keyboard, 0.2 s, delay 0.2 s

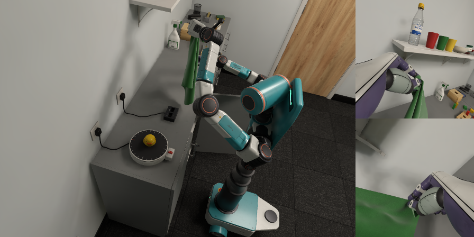R 191 978 1418, -73 5 -68, -68 0 73, 0, tips 15 42 123, 23 51 120, 6 49 124, -8 29 64, -17 31 56. L 160 612 1224, 18 52 84, 88 29 -37, 0, tips 18 -51 121, 22 -61 122, 5 -42 121, -12 -48 119, -28 -50 106. Camera 2086, 6 74 67, 100 -9 0

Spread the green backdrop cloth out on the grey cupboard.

-
